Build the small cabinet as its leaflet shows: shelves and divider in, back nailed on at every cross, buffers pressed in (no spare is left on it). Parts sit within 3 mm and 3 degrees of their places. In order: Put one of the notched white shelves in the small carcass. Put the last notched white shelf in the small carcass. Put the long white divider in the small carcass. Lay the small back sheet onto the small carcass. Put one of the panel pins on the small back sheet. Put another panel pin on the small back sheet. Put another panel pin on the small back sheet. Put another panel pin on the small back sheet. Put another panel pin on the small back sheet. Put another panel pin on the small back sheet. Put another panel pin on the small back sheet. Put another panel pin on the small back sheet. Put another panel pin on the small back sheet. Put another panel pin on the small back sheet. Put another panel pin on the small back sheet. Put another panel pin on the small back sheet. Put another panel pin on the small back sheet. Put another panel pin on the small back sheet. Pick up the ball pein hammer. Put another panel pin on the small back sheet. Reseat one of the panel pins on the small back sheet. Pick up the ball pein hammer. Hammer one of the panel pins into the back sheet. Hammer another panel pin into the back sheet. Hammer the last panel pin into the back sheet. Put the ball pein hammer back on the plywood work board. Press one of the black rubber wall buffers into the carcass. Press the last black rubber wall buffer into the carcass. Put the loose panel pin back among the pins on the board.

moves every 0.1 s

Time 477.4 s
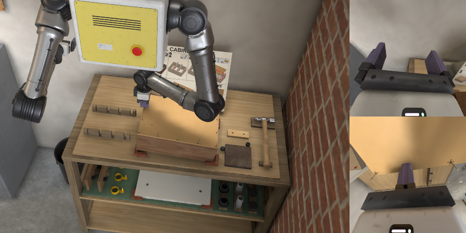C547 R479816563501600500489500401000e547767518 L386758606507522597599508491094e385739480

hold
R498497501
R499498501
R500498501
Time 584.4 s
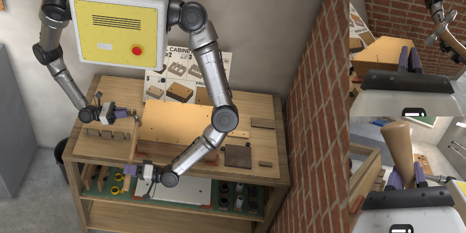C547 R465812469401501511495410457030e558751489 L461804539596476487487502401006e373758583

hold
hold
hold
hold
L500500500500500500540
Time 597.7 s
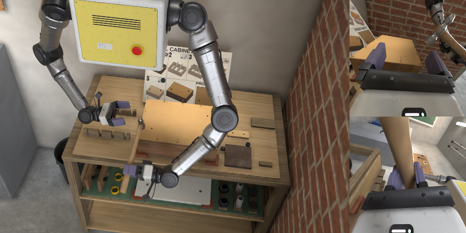C547 R465812469401500511495410458030e558752490 L461805539596476488487500401094e373758583

hold
R493471509514500498500
R485443518526500497500
R482428523532500497500
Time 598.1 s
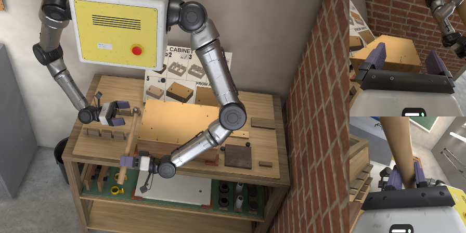C547 R461798473401501510493421439030e564747488 L461805539596476488487500401094e373758583

R489450516522501498500
R495479507509501500500
R501519495483501503500
R505550487458500505500
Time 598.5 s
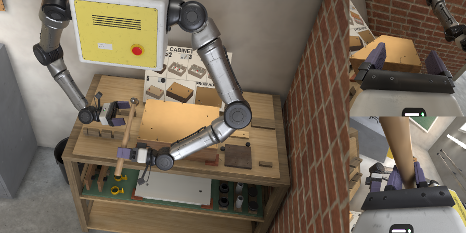C547 R460795474401500512493417444030e568744487 L461805539596476488487499401094e373758583

R506565484446499505500
R506564483449499505500
R507539487472499502500
R508491494512499498500
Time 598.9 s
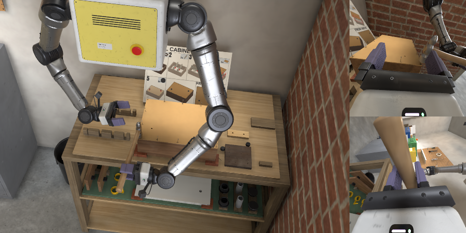C547 R462815469401499511500400493032e554755493 L461805539596476488487500401094e373758583

R507452503537499494500
R494431515555500494500
R483434524555500494500
R484459519534501497500
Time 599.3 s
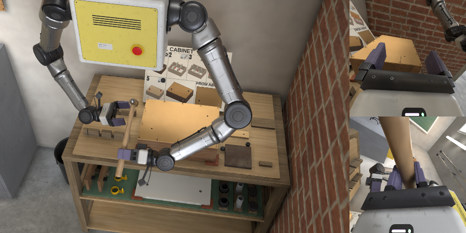C547 R459790475401501511492428431030e568744487 L461805539596476488487499401094e373758583

R496494505504501500500
R504534491472501504500
R505560484452499505500
R505568484447498505500
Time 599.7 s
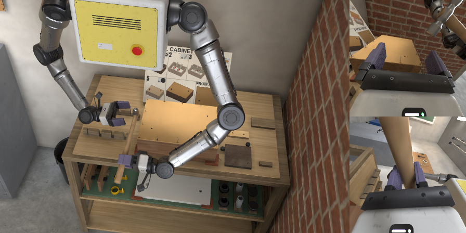C547 R460801473401500512496408461030e563749490 L461805539596476488487499401094e373758583

R505560485453498504500
R507520490487499501500
R509474497523499496500
R507467501535499495500
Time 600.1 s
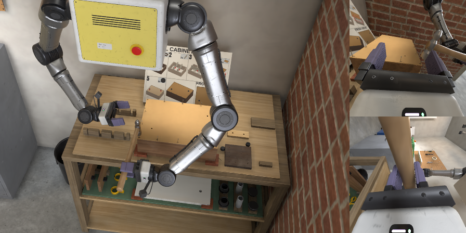C547 R463808469401500511497403475029e558753492 L461805539596476488487499401094e373758583

R498495504530500497500
R490516505517500499500
R491511502
hold
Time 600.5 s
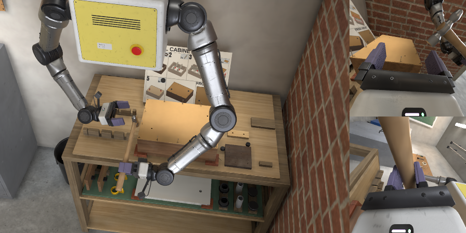C547 R460811471401500511495410456030e557753491 L461805539596476488487500401094e373758583

hold
hold
hold
hold
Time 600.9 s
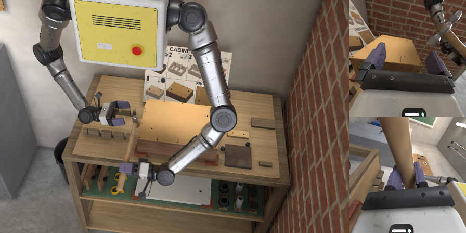C547 R461811470401500511495410457030e557753491 L461805539596476488487500401094e373758583

hold
R501470505509500499500
R501440509517500498500
R504419512522501498500
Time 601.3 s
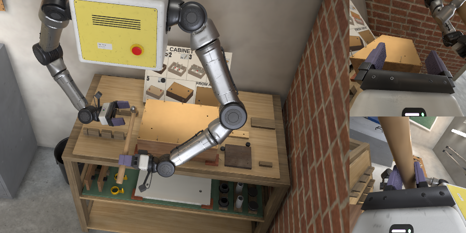C547 R461796472400501510494416445030e565748490 L461805539596476488487500401094e373758583

R505413513522502498500
R502430511517502499500
R501464506509501500500
R501513499492501502500
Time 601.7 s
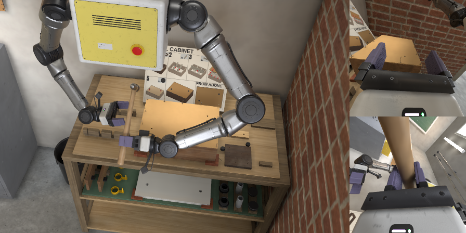C547 R462774476401501511491427432030e578735485 L461805539596476488487499401094e373758583

R500555491473500504500
R500582487461500504500
R500578488464499504500
R500565490470498503500
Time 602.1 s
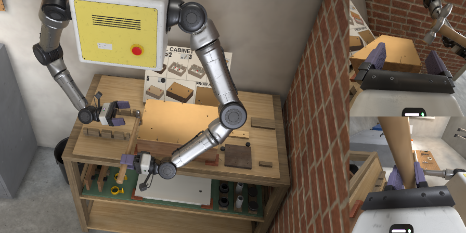C547 R462804471401499513498402480030e565749491 L461805539596476488487500401094e373758583

R501556491475498502500
R500555492476498501500
R501532495486499500500
R502493499498499499500
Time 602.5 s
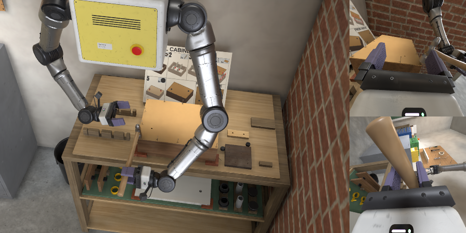C547 R462820469401499512501400498038e549758495 L461805539596476488487499401094e373758583

R504459503513499497500
R505444503521500497500
R503437505527500497500
R497425511536500497500
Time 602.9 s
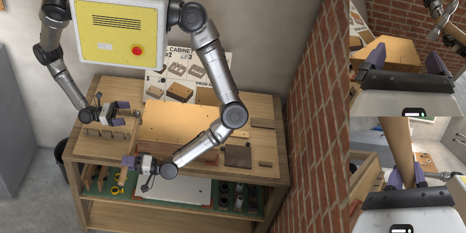C547 R463801470401501511496405470030e566748491 L461805539596476488487499401094e373758583

R494415518543500496500
R495428518537501497500
R498461510520501498500
R500509500495501501500
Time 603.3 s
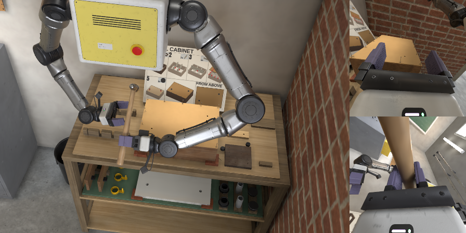C547 R462774476401501511492427432030e578735486 L461805539596476488487499401094e373758583

R502555491473501504500
R503584487460500505500
R502581489462498503500
R501567491470498502500
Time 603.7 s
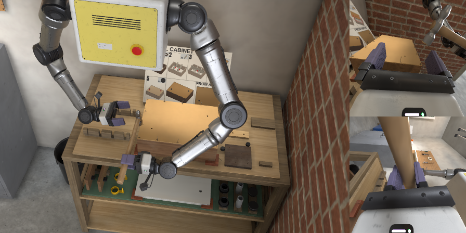C547 R463804472401500512498402481030e565749492 L461805539596476488487500401094e373758583

R501557491475498502500
R501555491475499502500
R500529495487499500500
R501488501501499499500
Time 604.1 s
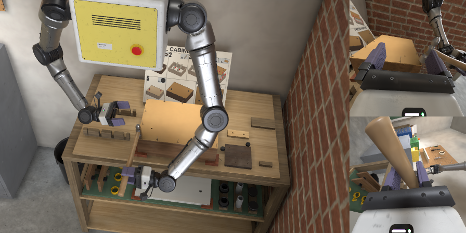C547 R463820469401499512501400499039e550758495 L461805539596476488487499401094e373758583

R504455503516499497500
R505443503523500496500
R501460503525500497500
R497503503523500498500
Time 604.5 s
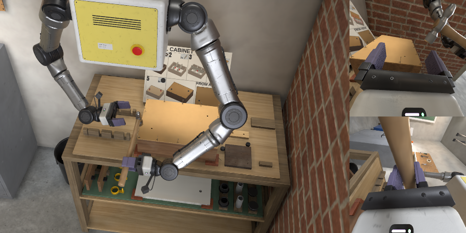C547 R464803470401501511495406466030e565749492 L461805539596476488487499401094e373758583

R496531503517500499500
R496524501509500500500
R498507500
hold
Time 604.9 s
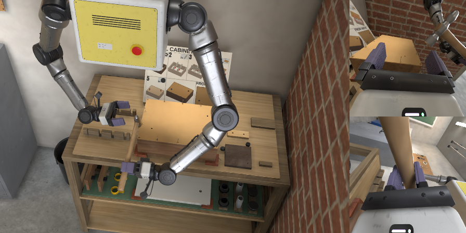C547 R463811471401500511495410458030e558753492 L461805539596476488487499401094e373758583

hold
hold
hold
hold
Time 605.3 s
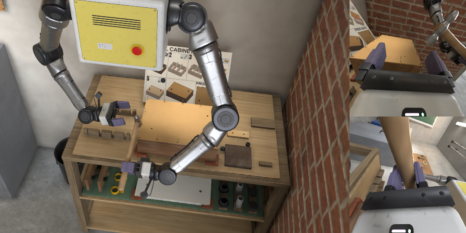C547 R463811471401500511495410457030e559753492 L461805539596476488487500401094e373758583

R500469504514500498500
R499438508525500497500
R501432509526500497500
R502461506515501499500
